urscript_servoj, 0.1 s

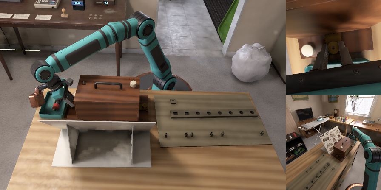R joints 58 21 79 15 102 35, 496 -581 46, 2 45 -89, 100 -4 1, 25. Camera 1329 -367 954, -68 11 -72, 11 99 5
servoj([1.0071, 0.3640, 1.3797, 0.2689, 1.7741, 0.6104])
rq_move(197)

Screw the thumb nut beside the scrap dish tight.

servoj([1.0598, 0.2701, 1.5137, 0.4409, 1.5231, 1.1865])
rq_move(215)
